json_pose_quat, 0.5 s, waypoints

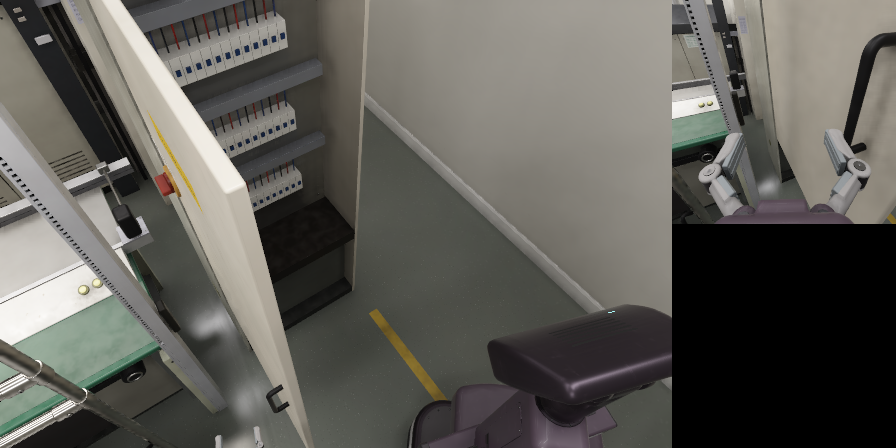R -120 707 1071, 91 41 0, 41 -91 0, 70. Camera -275 446 2124, 57 13 -81, 20 -98 -1
{"arm": {"position": [-0.120, 0.707, 1.071], "rotation": [0.148, -0.693, -0.147, -0.690], "gripper": 0.070}}

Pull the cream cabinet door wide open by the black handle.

{"done": true}
